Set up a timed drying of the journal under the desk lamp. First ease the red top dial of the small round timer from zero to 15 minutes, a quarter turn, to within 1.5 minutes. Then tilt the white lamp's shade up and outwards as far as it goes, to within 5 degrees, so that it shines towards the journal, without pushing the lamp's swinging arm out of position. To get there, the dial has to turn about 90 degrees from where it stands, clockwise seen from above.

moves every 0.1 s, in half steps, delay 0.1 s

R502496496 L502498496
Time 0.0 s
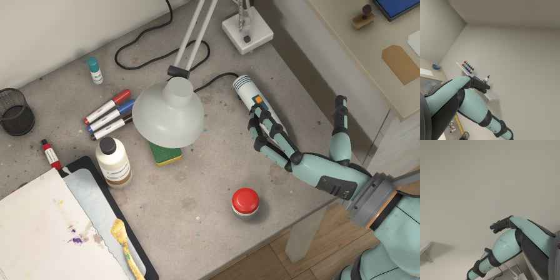C566 R557705420404530503501494600081t513490603i518589604m503590605e650720440 L522675335479507597597514520080t513510603i518411604m503411605e531743277

R502500496 L502500496
R502508496e497514502 L502508496e501512504
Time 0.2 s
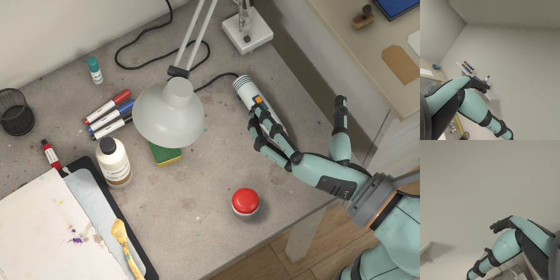C566 R557706420405530503501494600081t513490603i518589604m503590605e650720440 L522675335479507597597514520080t513510603i518411604m503411605e531743277

R500516497e494526502 L502518496e500524507
R500526497e494538502 L500526497e499532508
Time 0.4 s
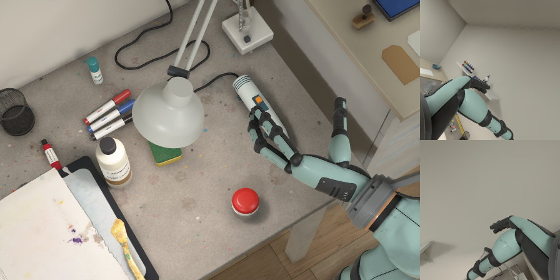C566 R557708420404530503501494600081t513490603i518589604m503590605e650722440 L522678335479507598597514520080t513510603i518411604m503411605e531746278

R500534497e492546503 L500534497e497538510
R500542497e491552504 L500542497e497546510
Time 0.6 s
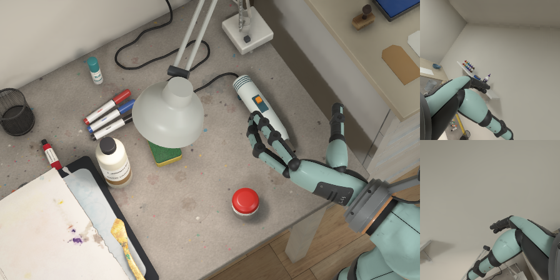C566 R557712420405530503501494600081t513490603i518589604m503590605e649728441 L522682335479507597597514520080t513510603i518411604m503411605e531751279

R502548496e490556507 L500548497e496552508
R502542496e491552504 L502544496e496546508
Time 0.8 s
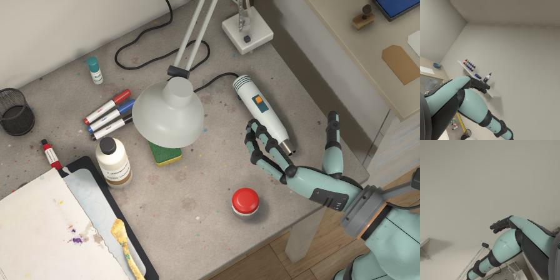C566 R557718420405530503501494600081t513490603i518589604m503590605e648734442 L522688336479507597597514520080t513510603i518411604m503411605e531757280

R500538497e491550504 L502538496e494542509
R502538496e489550506 L502538496e494540509
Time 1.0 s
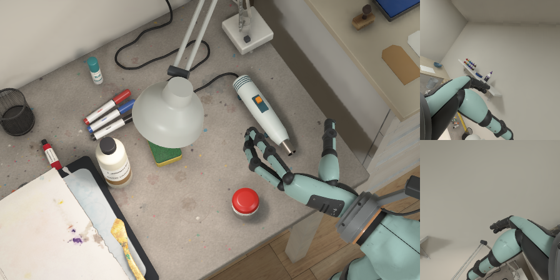C566 R557723420405530503501494600081t513490603i518589604m503590605e647740442 L521693335479507597597514520080t513510603i518411604m503411605e530762281

R502534496e488546504 L502534496e494538509
R500530497e490544503 L502532496e493534510
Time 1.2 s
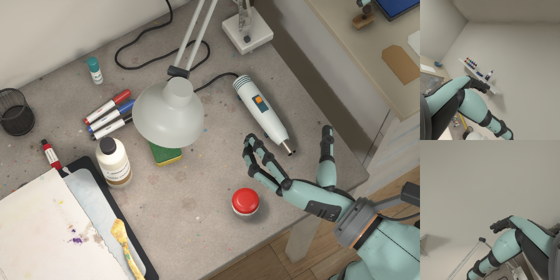C566 R557728420405530503501494600081t513490603i518589604m503590605e646745443 L521697335479507597597514520080t513510603i518411604m503411605e529766282

R502538499e488550504 L500538497e493540510
R502538499e486552505 L500540497e493542510
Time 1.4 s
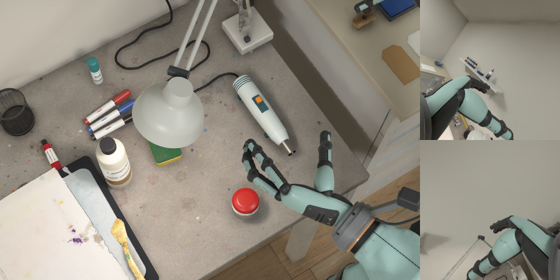C566 R556732420405530503501494600081t513490603i518589604m503590605e644751443 L521702335479507597597514520080t513510603i518411604m503411605e529771283

R500532497500500500500e488546504 L502534496e493536510
R502536496e488546504 L502536496500500497500e491538512
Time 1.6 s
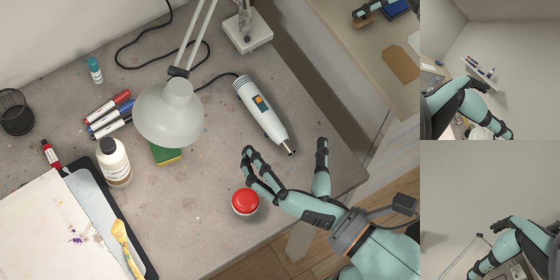C566 R556736420405530503501495600081t513490603i518589604m503590605e643756444 L521706336479507597597514520080t513510603i518411604m503411605e528775284

R502536496e486548505 L503536498e491536512
R502534496e486546505 L503534498500500500500e491536512
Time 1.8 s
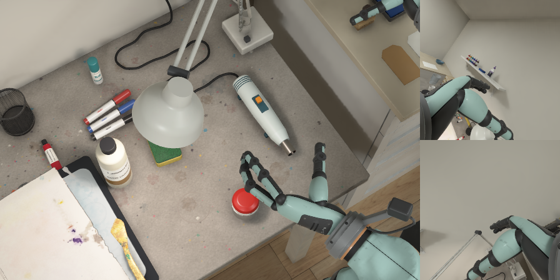C566 R556741420405530503501495600081t513490603i518589604m503590605e642761444 L521711336479507597597513520080t513510603i518411604m503411605e527779285

R502532496e488544504 L502532496e490536510
R500534497e488546504 L502534496e490536510
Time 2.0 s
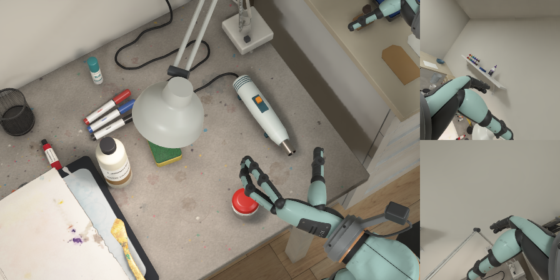C566 R556745420405530503501495600081t513490603i518589604m503590605e640766445 L521715336479507597597513520080t513510603i518411604m503411605e526783287

R500534497e486548505 L502536496e490538513
R502534496502500499500e484548505 L502534496e490538513
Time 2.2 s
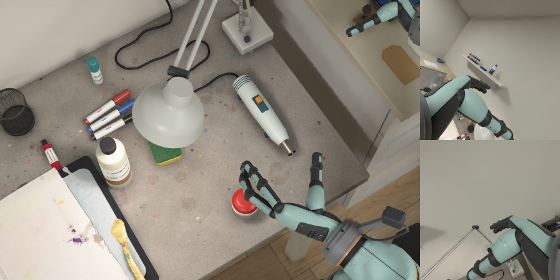C566 R556749420405530503501495600081t513490603i518589604m503590605e639772445 L521719336479507597597513520080t513510603i518411604m503411605e525787288

R503534498e485546504 L503534498e489536511
R503532498500500500500e486546505 L503534498e489534511
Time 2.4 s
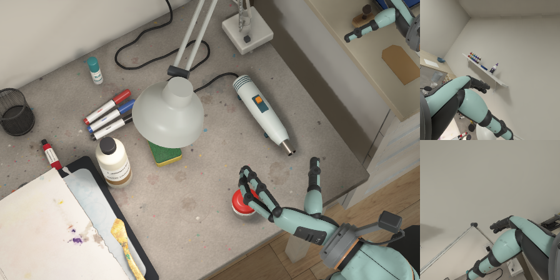C566 R556754420405530503501494600081t513490603i518589604m503590605e637777446 L521723336479507597597513520080t513510603i518411604m503411605e524791289

R503534498e485548504 L505534496e489536511
R502534496e485546504 L505532496e489534511
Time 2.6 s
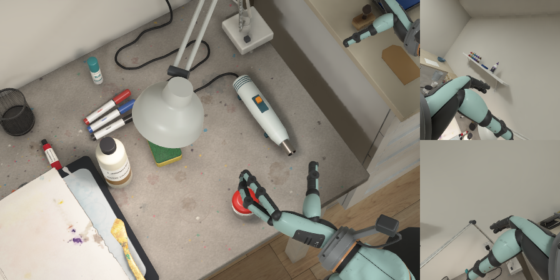C566 R556758420405531503501494600081t513490603i518589604m503590605e636782446 L521728336479507597597513520080t513510603i518411604m503411605e522794291

R504530495e485544504 L505530496e487530510
R505524496e485542504 L506526495501500502500e485524507
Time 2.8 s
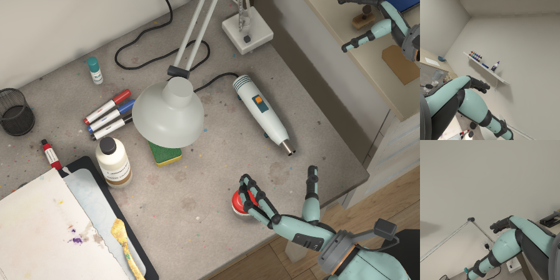C566 R557762420405530503501494600081t513490603i518589604m503590605e634787447 L521731336479507597597513520080t513510603i518411604m503411605e521797292

R505518496e484536502 L506518495e481514502
R505508496501500502500 L506508495e483506491
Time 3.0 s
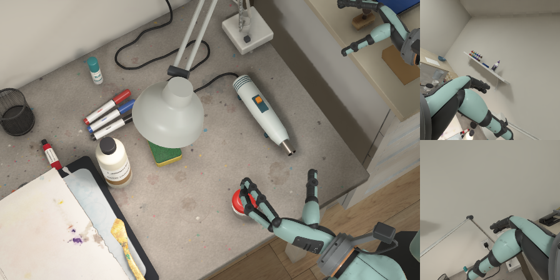C566 R557764420405530503501494600081t513490603i518589604m503590605e632791447 L522734336479507597597514520080t513510603i518411604m503411605e519799292

R505500496 L508500494e489496483
R506496495 L510496493
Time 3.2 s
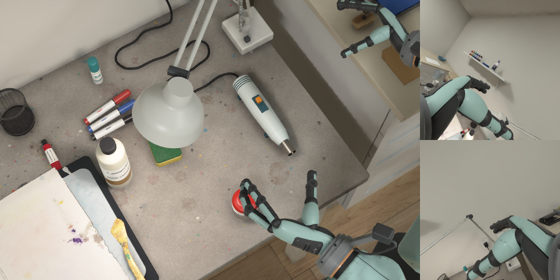C566 R557764420405530503501494600081t513490603i518589604m503590605e632792447 L522734336479507597597514520080t513510603i518411604m503411605e518797291

hold
hold
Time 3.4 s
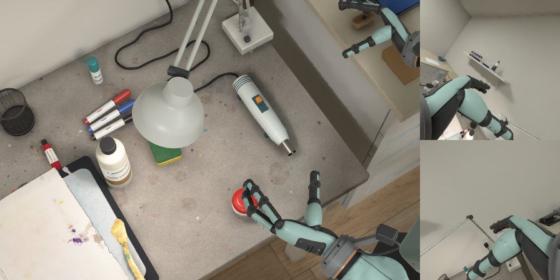C566 R558764420405530503501494600081t513490603i518589604m503590605e632792447 L523734335479507598597514520080t513510603i518411604m503411605e518797290

hold
L497522502497502500500
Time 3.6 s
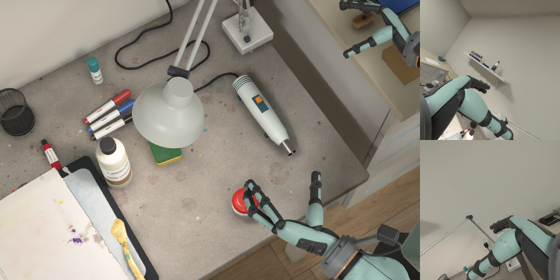C566 R557764420405530503501494600081t513490603i518589604m503590605e632792447 L522734335479507597597514520080t513510603i518411604m503411605e518798290

L498544507496502498500
L499566511496504495500e492558483
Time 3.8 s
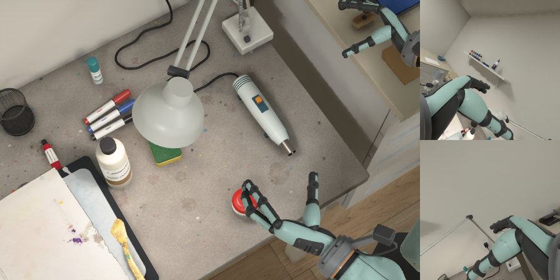C566 R557764420405530503501494600081t513490603i518589604m503590605e632792447 L522739337480508598597514519080t513510603i518411604m503411605e517802290

L497584515492506493500e490568467
L495594516490504493500
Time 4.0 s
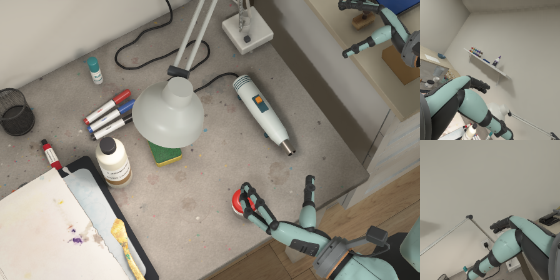C566 R557764420405530503501494600081t513490603i518589604m503590605e632792447 L521749339482511598598512517080t513510603i518411604m503411605e516809286

L496594518491504492500
L499594521491506492500
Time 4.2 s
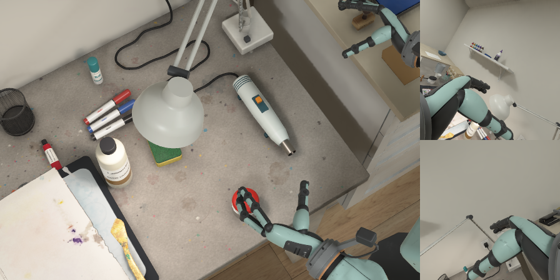C566 R557764420405530503501494600081t513490603i518589604m503590605e632792447 L521760341483515598598509515080t513510603i518411604m503411605e517818285

L499594521490506493500
L499594518488504494500
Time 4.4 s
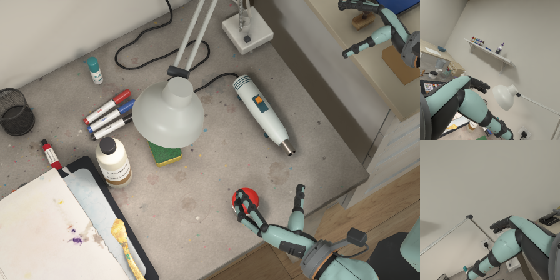C566 R557764420405530503501494600081t513490603i518589604m503590605e632792447 L520771344486519597599507513080t513510603i518411604m503411605e519828283

L498594517488502494500
L498594517490502493500e530576480
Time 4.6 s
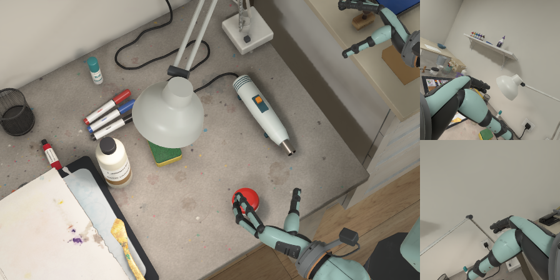C566 R557764420405530503501494600081t513490603i518589604m503590605e632792447 L520782346487523596599506512080t513510603i518411604m503411605e521836280

L499592518487502493500e532570476
L500592520488502494500e526558465
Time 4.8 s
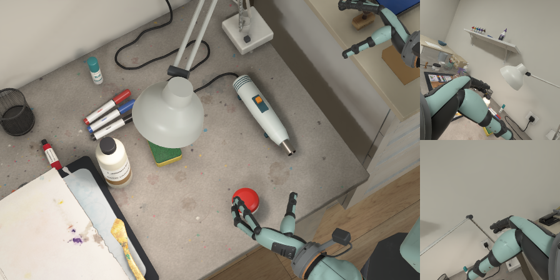C566 R557764420405530503501494600081t513490603i518589604m503590605e632792447 L520792348489528595599503511080t513510603i518411604m503411605e525844278

L499592518488502494500e530558464
L499594516488500494500e537558472
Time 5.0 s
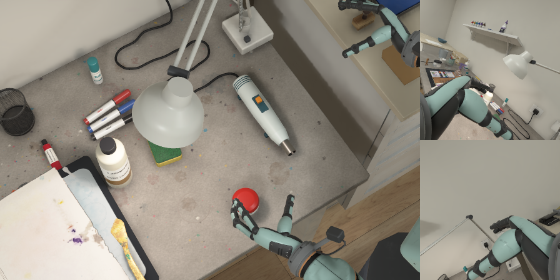C566 R557765420405530503501494600081t513490603i518589604m503590605e632792447 L520803351490532594599502510080t513510603i518411604m503411605e529851274

L501594517488498494500e545560480
L502594519488498497500e543550480
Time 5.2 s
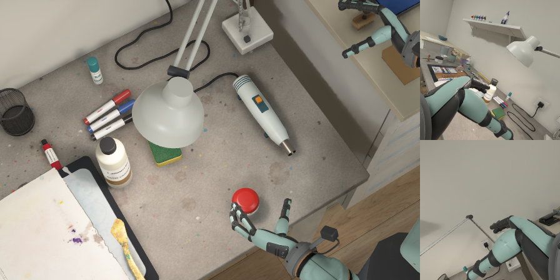C566 R557764420405530503501494600081t513490603i518589604m503590605e632792447 L519814353490537592599500511080t513510603i518411604m503411605e534857272

L501592522488498497500e529534473
L500592520488496497500e519522473
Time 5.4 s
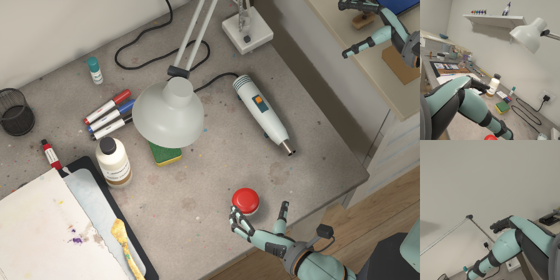C566 R557764420405530503501494600081t513490603i518589604m503590605e632792447 L520825356489541590599500512080t513510603i518411604m503411605e537862269

L500592520488494497500e517518479
L500592520485492497500e519516488
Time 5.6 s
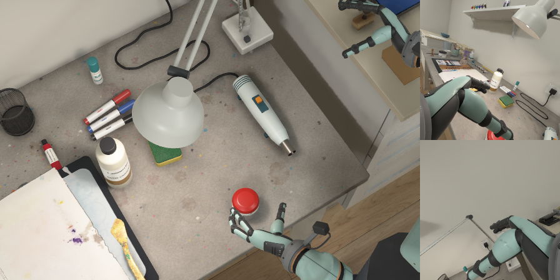C566 R557765420405530503501494600081t513490603i518589604m503590605e632792447 L519836358488546588599499514080t513510603i518411604m503411605e539864266

L500588523485492497500e519514498
L500576523486490498500e516512508
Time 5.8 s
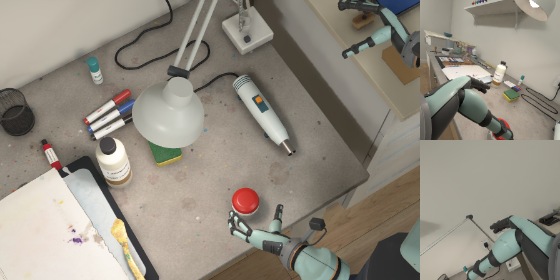C566 R557764420405530503501494600081t513490603i518589604m503590605e632792447 L519847361486551585598499517080t513510603i518411604m503411605e542865266

L499562521489490499500e514510515
L498544517492492499500e511506517
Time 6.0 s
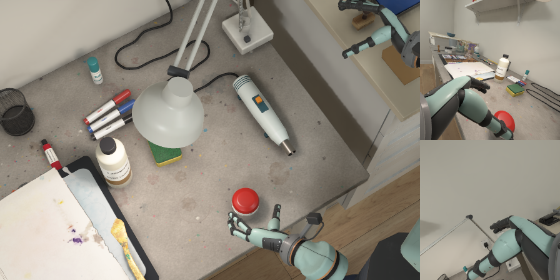C566 R557765420405530503501494600081t513490603i518589604m503590605e632792447 L519854363482555582598499521080t513510603i518411604m503411605e543867268

L500528513493494500500e508504517
L499512506496496501500e504502512
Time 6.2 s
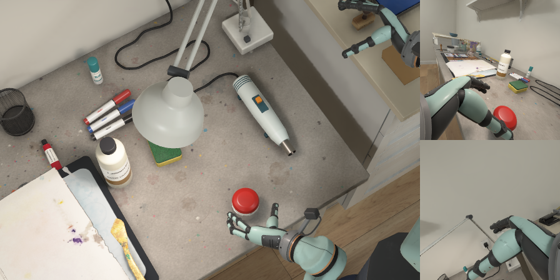C566 R557765420405530503501494600081t513490603i518589604m503590605e632792447 L518858365480557580597500524080t513510603i518411604m503411605e544867270

Le501500504
L502498499
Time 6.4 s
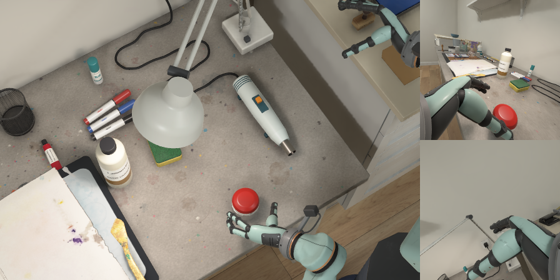C566 R557765420405530503501494600081t513490603i518589604m503590605e632792447 L518859365480558579597500525080t513510603i518411604m503411605e545867270

L503498498
L502498499t500498501i500502501m500503500
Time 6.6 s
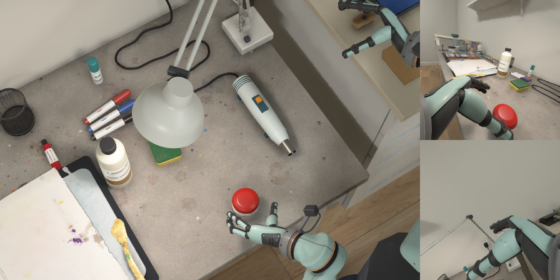C566 R557765420405530503501494600081t513490603i518589604m503590605e632792447 L518859365480558579597500525080t513510603i518411604m503411605e545867270

L498506507t500495501i500505501m500505500
L495516516m500505500
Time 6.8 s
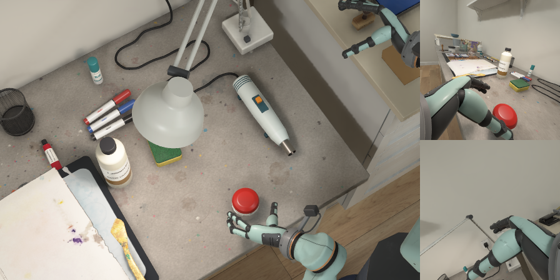C566 R557765420405530503501494600081t513490603i518589604m503590605e632792447 L518860366480558579597500525080t513508604i518413605m503413605e545867271

L493524523t500494500i500505500m500505500
L493528528t500494500i500505500m500505500e493490513
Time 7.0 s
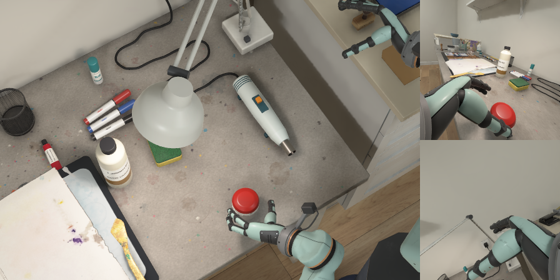C566 R557765420405530503501494600081t513490603i518589604m503590605e632792447 L517863369480558579597500525076t513505604i518417605m503416605e544867272

L492528526t500495500i500505500m500505500e491490514
L494524522t500494500i500505500m500505500e495494514
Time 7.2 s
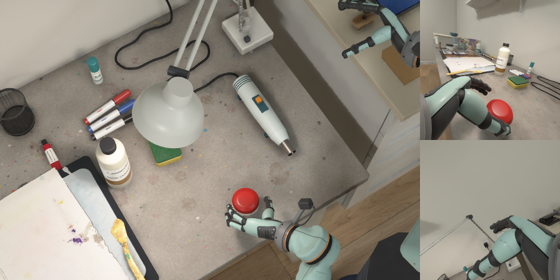C566 R557765420405530503501494600081t513490603i518589604m503590605e632792447 L516866373480558579597500525069t513501604i518420605m504419605e543866273

L497520515t500494500i500505500m500505500e499496511
L497512510t500494500i500505500m500505500e498496507
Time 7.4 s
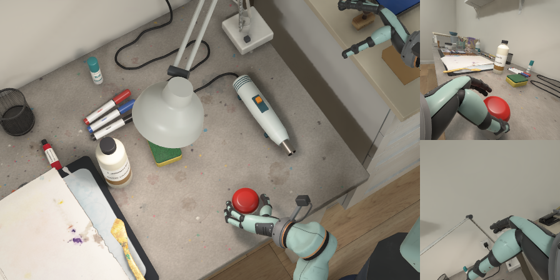C566 R557765420405530503501494600081t513490603i518589604m503590605e632792447 L515869375480558579597500525062t513498604i518423605m504422605e543865275

L500504503t500494500i500505500m500505500e498496504
L502500499t499500500i500505500m500505500e500498503
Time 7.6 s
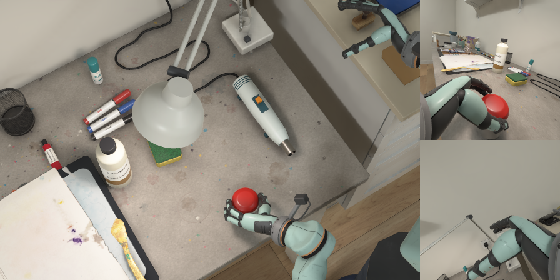C566 R557765420405530503501494600081t513490603i518589604m503590605e632792447 L515870375480558579597500525058t514496604i518426605m504425605e543865275

Lt499500500i500505500m500501500e498498501
Lt499499500i500501500
